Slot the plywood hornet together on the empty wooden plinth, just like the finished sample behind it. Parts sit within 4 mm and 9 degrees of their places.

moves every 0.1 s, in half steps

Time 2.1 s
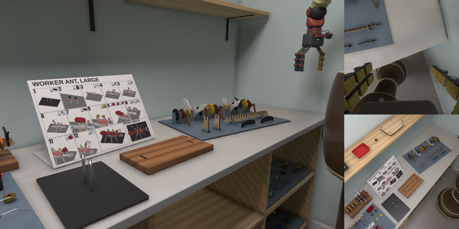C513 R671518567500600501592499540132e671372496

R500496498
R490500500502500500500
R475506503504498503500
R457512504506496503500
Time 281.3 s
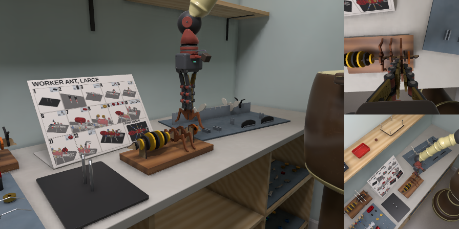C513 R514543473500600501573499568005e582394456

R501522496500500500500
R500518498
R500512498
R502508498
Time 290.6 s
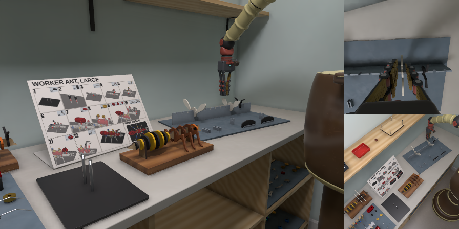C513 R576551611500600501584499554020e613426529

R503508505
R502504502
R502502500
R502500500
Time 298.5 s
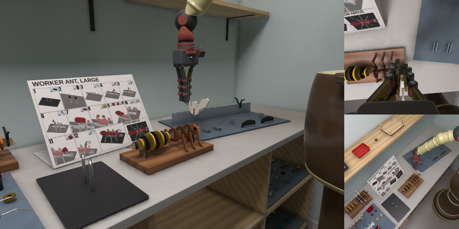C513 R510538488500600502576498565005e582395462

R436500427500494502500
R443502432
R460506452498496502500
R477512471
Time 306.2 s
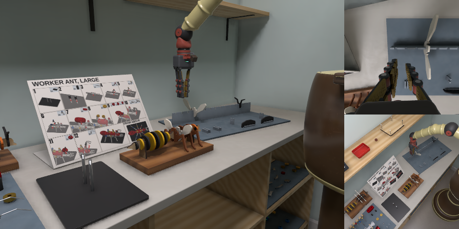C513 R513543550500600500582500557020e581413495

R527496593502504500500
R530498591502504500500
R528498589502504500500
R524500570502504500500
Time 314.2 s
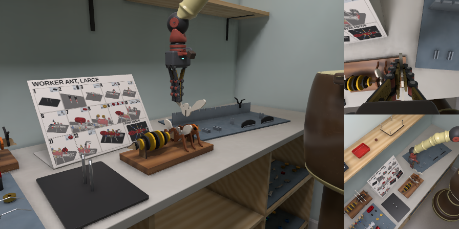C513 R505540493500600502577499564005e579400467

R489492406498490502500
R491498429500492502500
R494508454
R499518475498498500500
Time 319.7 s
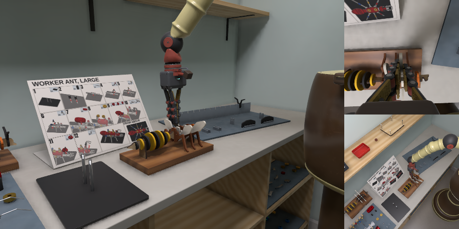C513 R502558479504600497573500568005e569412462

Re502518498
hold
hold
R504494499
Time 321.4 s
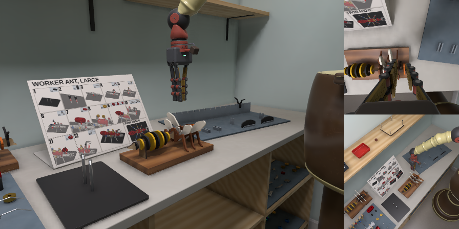C513 R509537489503600497574500568020e580398464

R566506580
R566506582502504500500
R566504582
R568504582502504498500
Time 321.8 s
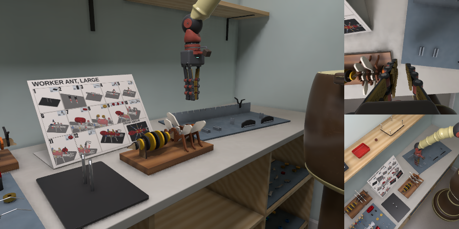C513 R522539507502600497575500566020e586396473

R568504580502504498500
R568506580504504501500
R570508584
R571508589502504500500
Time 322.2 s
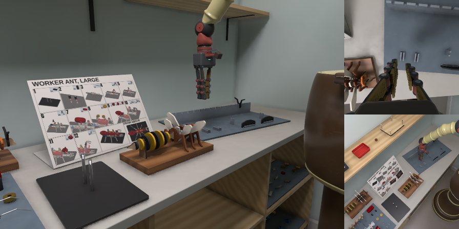C513 R536541524502600498577500564020e593396481

R571510589
R570508584502504500500
R570504582504504501500
R568500584
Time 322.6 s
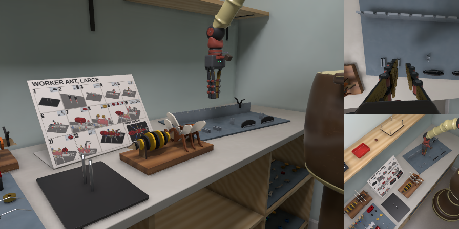C513 R550543542501600498579500562020e600397491

R568500584502504498500
R565502585502504498500
R565504585502504500500
R565502585
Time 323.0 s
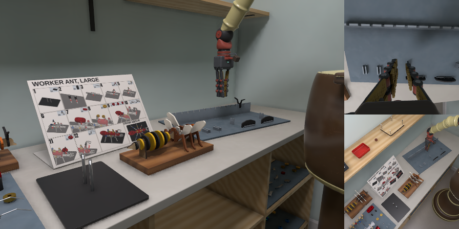C513 R564545560501600498580500560020e606400501

R564500583504504501500
R558498584
R557500586502504498500
R556502590502504498500
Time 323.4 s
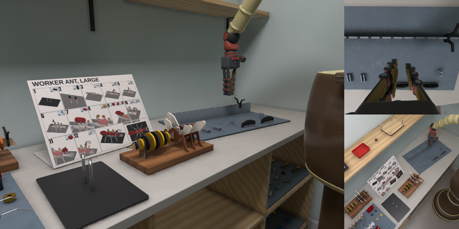C513 R576545578501600499582500558020e612404510

R557506588502504500500
R558504584
R558502582504504501500
R556498582
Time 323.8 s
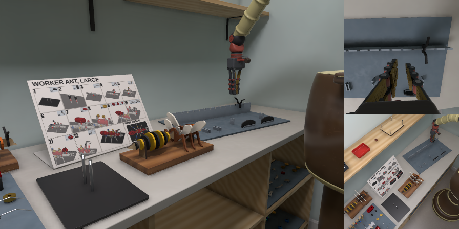C513 R587547596500600500583500555020e618411520

R555502577504504501500
R552506573
R537510554502502500500
R520508534
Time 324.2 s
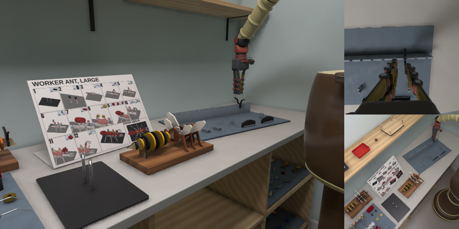C513 R596549610500600500584500554020e623418528

R509510516
R504510509
R503512507
R501508506
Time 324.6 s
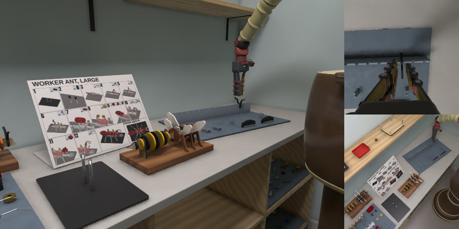C513 R596551613500600501584499554020e624422530

R502508502
R502504502
hold
hold
hold
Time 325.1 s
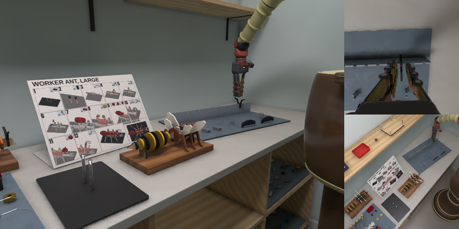C513 R596553613500600501584499554020e624423530

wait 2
R498498498
Re496520501
R501496496
hold
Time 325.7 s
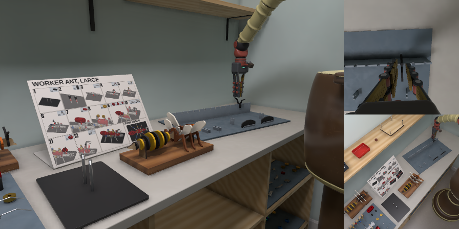C513 R596553613500600501584499554020e623424530

hold
hold
R502500498
R502504498
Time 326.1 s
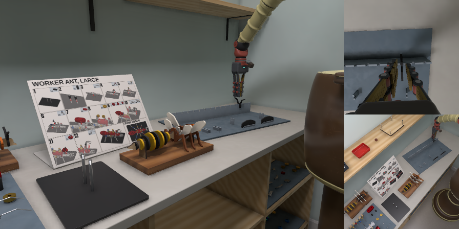C513 R596553613500600501584499554020e623424530

R503508496
R502508498
R502508498
R502508498
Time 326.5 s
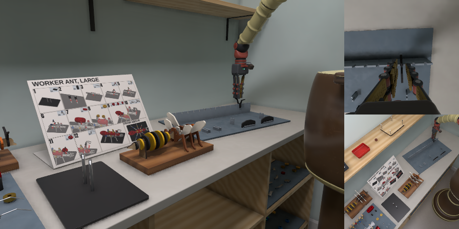C513 R596555613500600501584499554020e623425531

R505508497
R505508497
R502508498
R500510498
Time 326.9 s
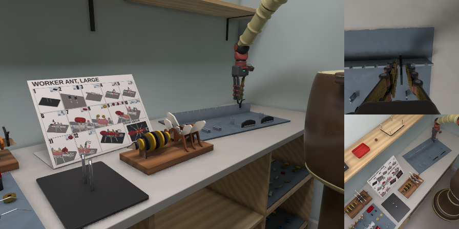C513 R597558613500600501584499554020e623427531

R500508498
R502506498
R502504500
R502502498
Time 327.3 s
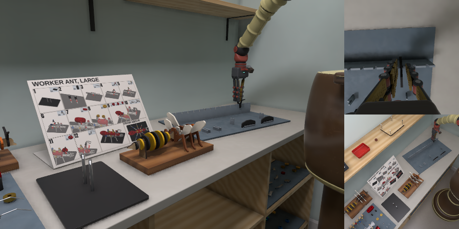C513 R596560613500600501584499554020e623428532

R502500498
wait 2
R500496498
hold
R500496498500500500480
hold
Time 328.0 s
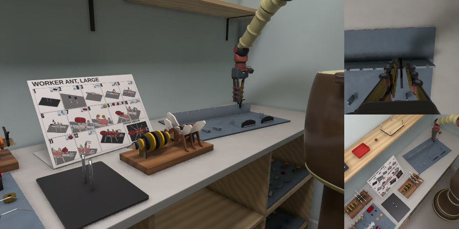C513 R596560613500600501584499554020e623429532

R499498496
hold
R501496496
hold
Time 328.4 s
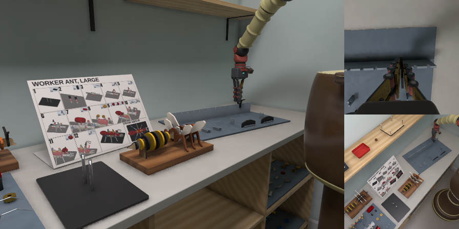C513 R596561613500600501584499554006e623428532

hold
hold
hold
R502492498
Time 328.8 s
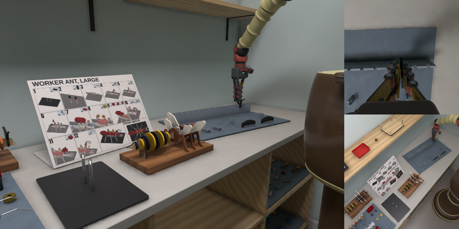C513 R596560613500600501584499554005e623428532

R502488498
R502482498
R500478498
R500474498
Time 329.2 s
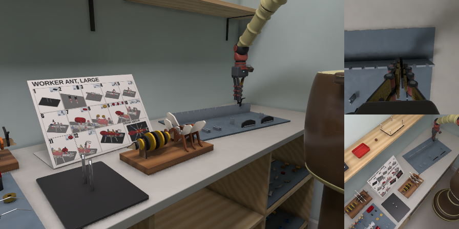C513 R596558613500600501584499554005e623427531

R502472498
R504468499
R502464498
R497452493
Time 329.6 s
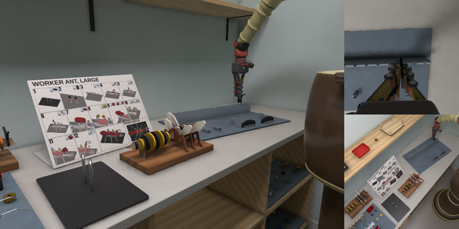C513 R596552613500600501584499554005e624423530

R490444478
R479458447
R469482415
R464498398
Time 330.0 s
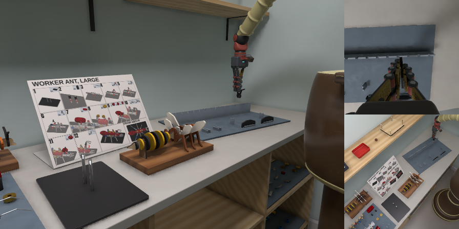C513 R592545603500600502584499554005e622413523

R462496397
R462498401
R461498403
R463498406
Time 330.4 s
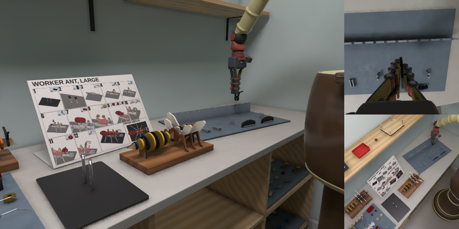C513 R584545583500600502584499554005e618404512

R463496406
R461494405
R459494403
R457492402
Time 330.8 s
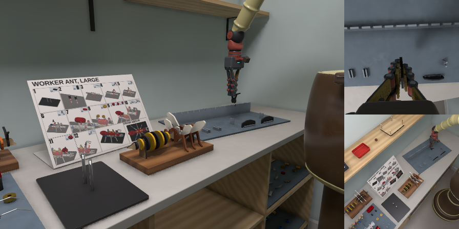C513 R575545563500600502584499554005e613398502

R457492404
R454490408498498502500
R454492408498496502500
R454494410
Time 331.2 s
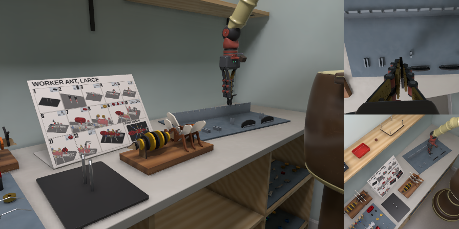C513 R565544544500600502583499555005e608393492

R453494412500496500500
R449494415498494500500
R442494416498492502500
R441496414498494502500
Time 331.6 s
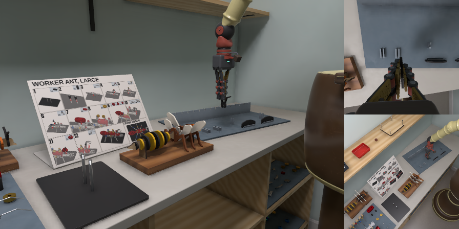C513 R554543526501600502581498558005e603391482

R441496412500494502500
R437496411498492502500
R435496413498492502500
R434496416498492502500
